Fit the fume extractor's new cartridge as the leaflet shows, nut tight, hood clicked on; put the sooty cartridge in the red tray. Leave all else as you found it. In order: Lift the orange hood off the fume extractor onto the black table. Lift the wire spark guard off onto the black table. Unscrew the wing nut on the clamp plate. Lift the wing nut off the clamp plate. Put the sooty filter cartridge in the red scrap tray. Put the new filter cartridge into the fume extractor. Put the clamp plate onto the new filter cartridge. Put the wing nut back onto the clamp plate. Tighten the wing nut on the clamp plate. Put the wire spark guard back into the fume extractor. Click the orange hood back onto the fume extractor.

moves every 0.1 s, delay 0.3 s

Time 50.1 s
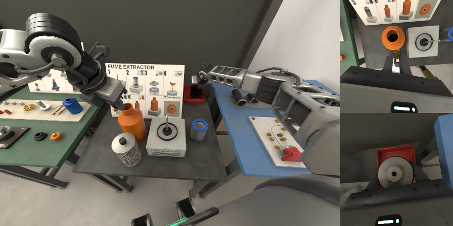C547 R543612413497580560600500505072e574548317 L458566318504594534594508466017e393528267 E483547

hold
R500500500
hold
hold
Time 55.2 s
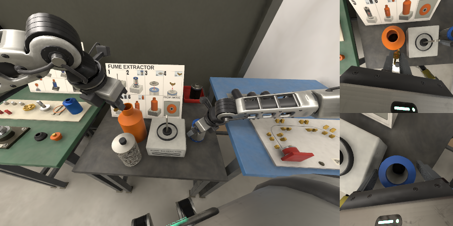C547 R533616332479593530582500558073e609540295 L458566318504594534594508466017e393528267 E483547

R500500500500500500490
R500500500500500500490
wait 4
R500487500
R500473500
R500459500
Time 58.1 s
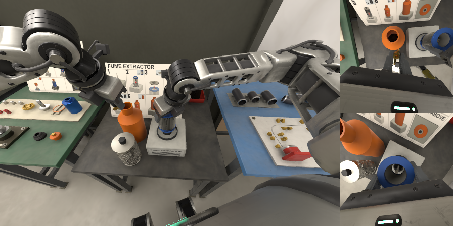C547 R495587325478593530581500559072e579532318 L458565318504594534594508466017e393528267 E483547

hold
hold
R500503500
R500507500
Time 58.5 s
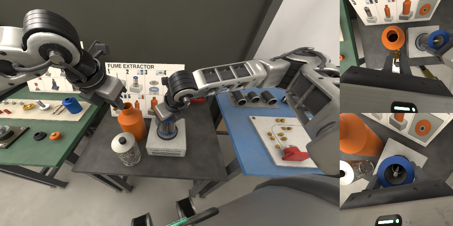C547 R495591325478593530581500559072e579534318 L458565318504594534594508466017e393528267 E483547

R500509500
R500508500
R500507500
R500505500
R500503500
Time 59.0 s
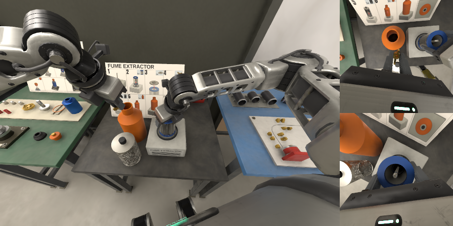C547 R495593325478593530581500559072e578536318 L458565318504594534594508466017e393528267 E483547

hold
hold
R500500500
hold
hold
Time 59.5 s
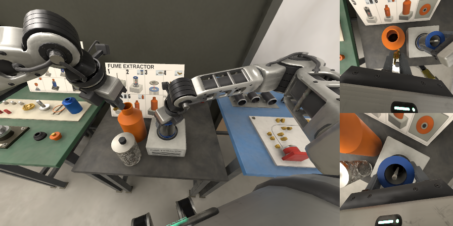C547 R495595325478593530581500559072e578536318 L458565318504594534594508466017e393528267 E483547

hold
R500500500500500500526
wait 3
R500496500
R500486500
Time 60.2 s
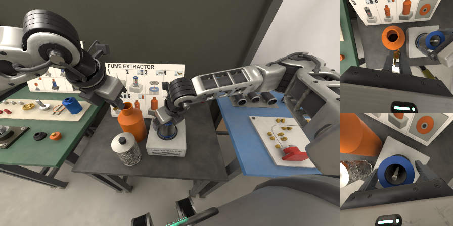C547 R495595325478593530581500559098e578536318 L458565318504594534594508466017e393528267 E483547

R500474500
R500462500
R503456503
R511457510500502500500
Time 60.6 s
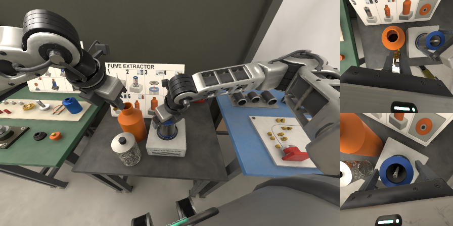C547 R495589325478593530581500559098e579534318 L458565318504594534594508466017e393528267 E483547

R520468519501505500482
R529486528501507500500e527492487
R536500535501509501465
R539506538502510501500
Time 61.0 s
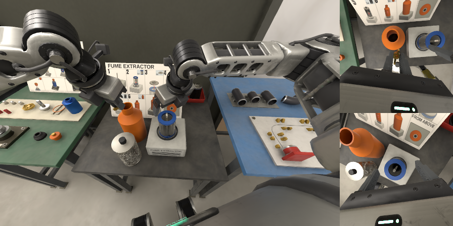C547 R500573330479593531583500556097e583526316 L458565318504594534594508466017e393528267 E483547

R538507539502509501500
R536508539502509500500
R534507541502510500500
R532507543503510500500
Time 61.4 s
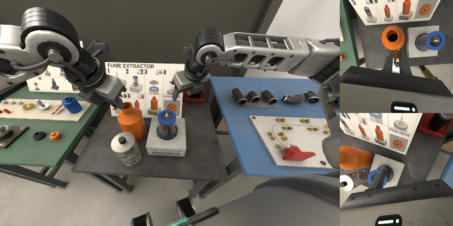C547 R515573345482592536589500545062e595527309 L458564318504594534594508466017e393528267 E483547

R529507545503510501500
R526507547502510501500e498501501
R523506549502509500500e492499506
R519506550502509500500
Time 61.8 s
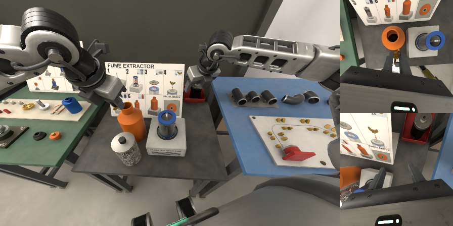C547 R529576363487590541595499532062e599529306 L458564318504594534594508466017e393528267 E483547

R516506550503509501500
R515506551503510501500
R514509549502509500500
R511515543502508500500
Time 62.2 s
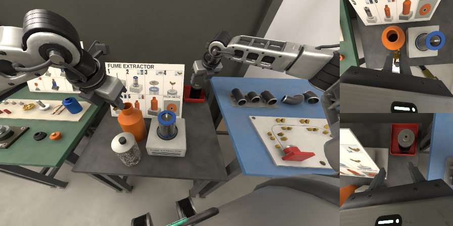C547 R538580384492589544598500519062e594530310 L458565318504594534594508466017e393528267 E483547

R508520533502506501500
R504521520502504501500
R501520509
R499514503
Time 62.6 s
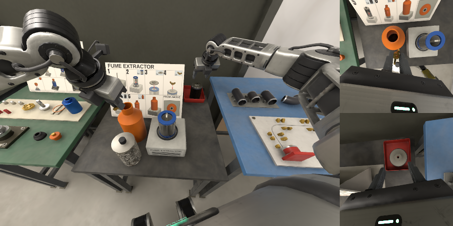C547 R543586402497588547600500507062e584534316 L458565318504594534594509466017e393528267 E483547

R499508501
R499503500
hold
hold
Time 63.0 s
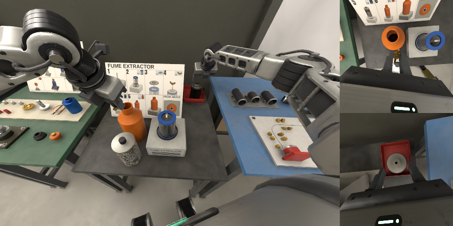C547 R544592405497588548600500505062e582536317 L458564318504594534594508466017e393528267 E483547

hold
R499509505
R499518510
R499520510
R499514508
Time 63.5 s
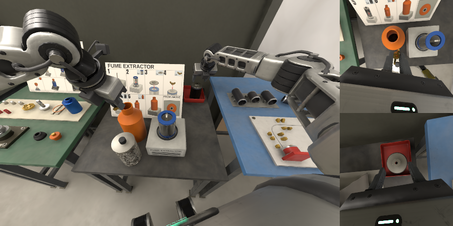C547 R544592405497588548600500505062e581537317 L458564318504594534594508466017e393528267 E483547

R499510505
R499506504
R500503502
hold
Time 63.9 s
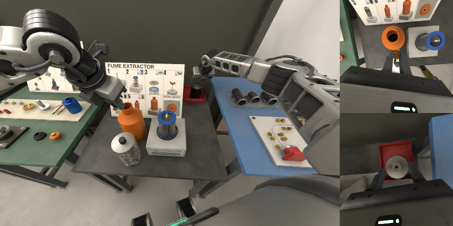C547 R543600409497588548600500505062e575540319 L458564318504594534594508466017e393528267 E483547

hold
R500500500500500499460
R500500500500500500460
R500500500500500500460
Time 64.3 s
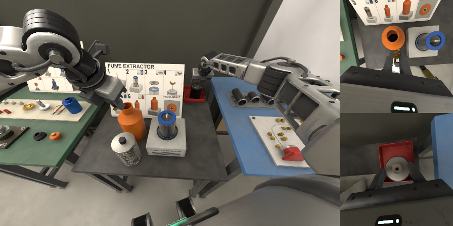C547 R543601410497588548600500506062e575541319 L458564318504594534594508466017e393528267 E483547

hold
hold
hold
R500488499
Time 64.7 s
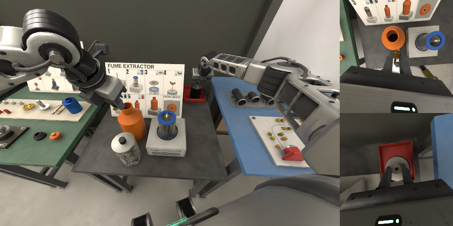C547 R543601410497588548600500506027e575541319 L458565318504594534594508466017e393528267 E483547

R499476497500499500500
R495468486500495500500
R492470472500491500500
R490475459500487500500
R487483451499484500500e537488481
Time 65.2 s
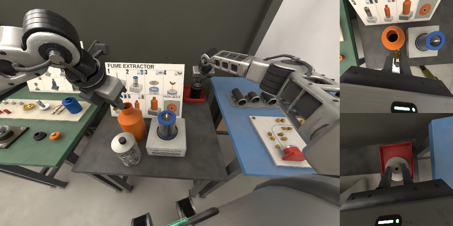C547 R543594409497588548600500507027e579537318 L458565318504594534594508466017e393528267 E483547

R485487448499482500500
R484488448499482500500
R483486449499482501500
R481487449499483501500
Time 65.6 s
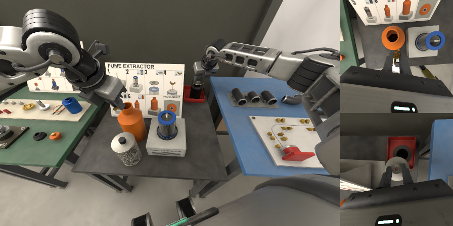C547 R537583388486588546596499530027e594531310 L458564318504594534594508466017e393527267 E483547

R477487450500482500500
R474487452500482500500
R472486453499482500500
R469486454499482500500
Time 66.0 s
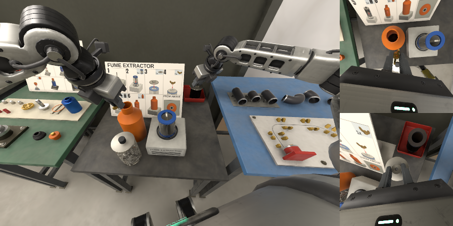C547 R531579369476588542587500550027e603530303 L458564318504594534594508466017e393527267 E483547

R466487456500482500500
R464487458500482500500e490492509
R463487459499482500500
R464487460499483500500
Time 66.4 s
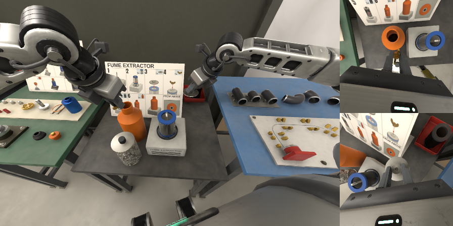C547 R519573350466588534571500570027e603529303 L458564318504594534594508466017e393527267 E483547

R466492462500484501500
R469497466500486501500
R479508477500490500500
R489515488500495500500
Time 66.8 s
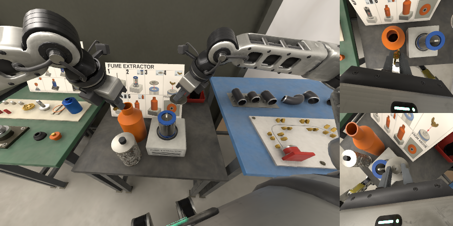C547 R503568332459588525551500586027e596527309 L458564318504594534594508466017e393528267 E483547

R496515496
R499510499
hold
R501502500
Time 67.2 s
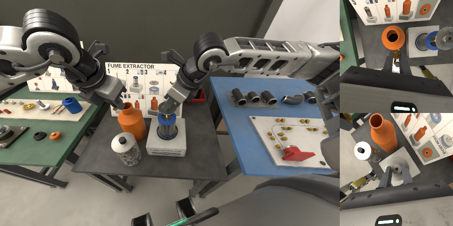C547 R496573324456588519540500592027e592529312 L458564318504594534594508466017e393528267 E483547

hold
R500500500
hold
R500502500
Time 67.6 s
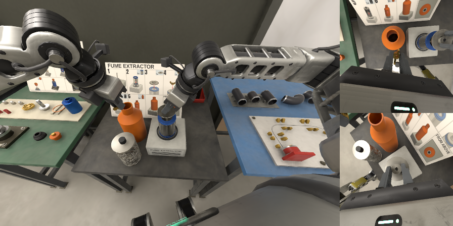C547 R496574324456588520540500592027e592530311 L458564318504594534594508466017e393528267 E483547

R500504500
R500506500
R500506500
R500506500
R500505500
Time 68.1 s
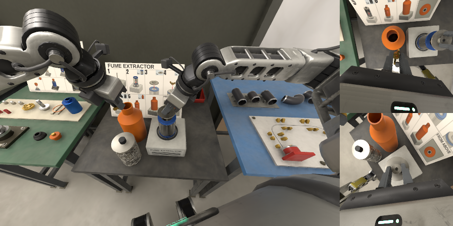C547 R496575324456588520540500592027e592530312 L458564318504594534594508466017e393528267 E483547

R500505500
R500506500
R500506500
R500505500
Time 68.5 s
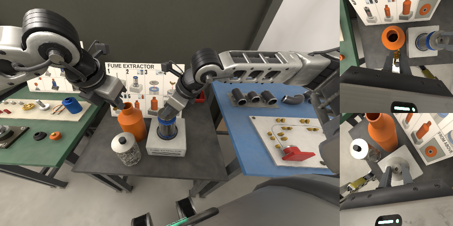C547 R496578324456588520540500592027e592532311 L458564318504594534594508466017e393528267 E483547

R500505500
R500506500e500499500
R500505500
hold
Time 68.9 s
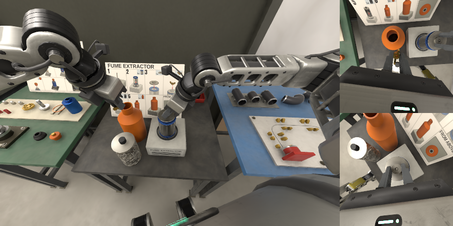C547 R496580324456588520540500592027e592533311 L458564318504594534594508466017e393528267 E483547

hold
R500501500500500500523
hold
hold
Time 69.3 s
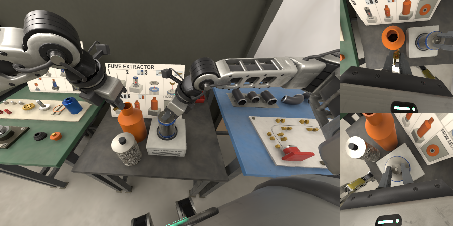C547 R496582324456588520540500592027e592533311 L458565318504594534594508466017e393528267 E483547

hold
R500498500
R500489500
R501477500 L501500500
R506469502500503500500 L506500501499497500500
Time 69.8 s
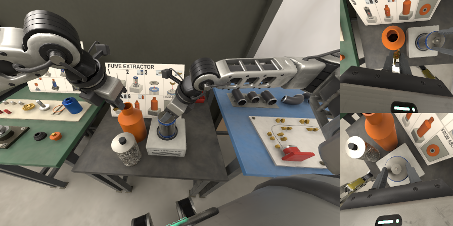C547 R496582324456588520540500592050e592533311 L458565318504594534594508466017e393528267 E483547

R513467505499507500511 L512500502497493499500
R523480508499512499500 L520501503495489499500
R530496511499516499500 L526502504493486498500
R534506512499518500500 L530502505492484498500
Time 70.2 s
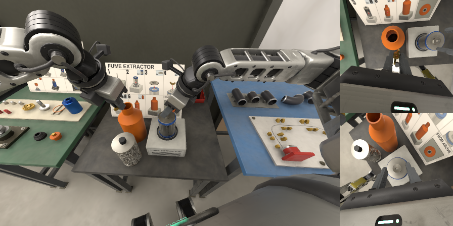C547 R497572325456588521543500590050e594528310 L459565318503594533595508469017e395528270 E483547

R534508511499519500500 L532501505492484498500
R534509510499519499500 L533501504493483498500
R533508511499519499500 L533502504492483498500
R533508511499518499500 L533502505492483497500
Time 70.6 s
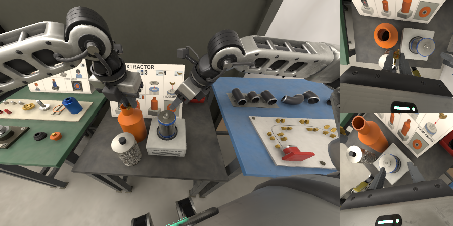C547 R512571330464588530566501575061e603529303 L472566320499598521600502492017e408526279 E483547

R533508511499518499500 L533502505492483498500
R533508510499518499500 L533502505492483498500
R533507510499519499500 L532505504492483498500
R533507510499519499500 L523515503495488498500
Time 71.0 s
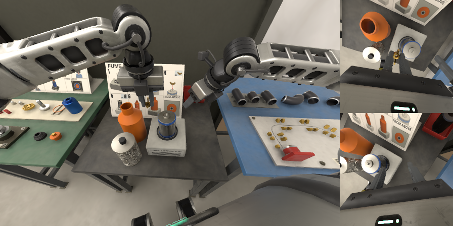C547 R524574334473589536582501558061e610530296 L484566322498599511599500514017e423526286 E483547

R533508510499518499500 L514526502497493499500
R533508510500518499500 L505527501499497499500
R533508510500519499500 L502520501
R533507509499518500500 L500513500
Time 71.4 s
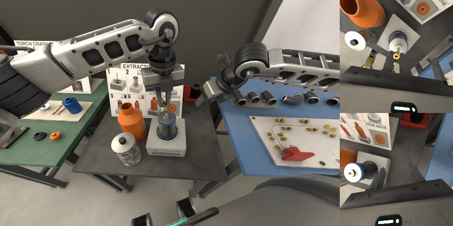C547 R538577338484590541594501533061e614531289 L496571324499600501594500534017e434529289 E483547

R532507509499517500500 L500509500
R528506508499515499500 L499505500
R523505506499512499500 L500502500
R516504504500508500500
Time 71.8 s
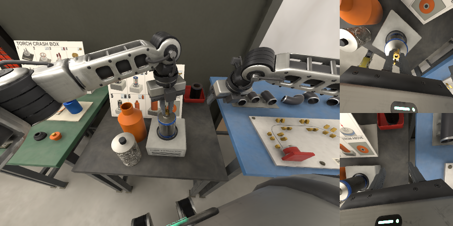C547 R552580342496590543600501507061e618531283 L497579324500600500593500536017e434533289 E483547

R510502503500505500500
R505501502
R502500501500501499500
hold
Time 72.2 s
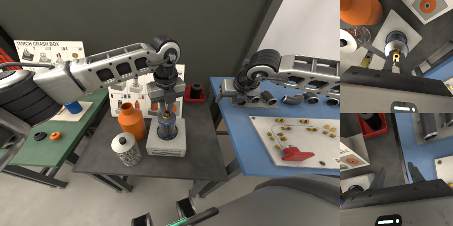C547 R561582344503591542600501492061e619531281 L497579324500600500593500536017e434533289 E483547

R499500500500500500500
L500502500500502500500
L500502500500518500500
L500502500500536500500
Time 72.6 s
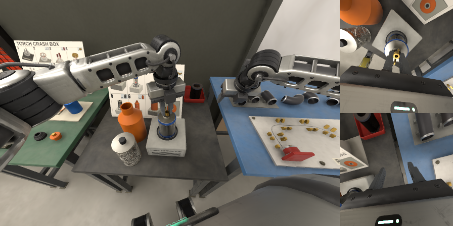C547 R562582345505591542599500490061e619531281 L497579324500600500593500536017e434533289 E483547

L500502500500546500500
L500502500500548500500
L500502500500548500500
L500502500500548500500
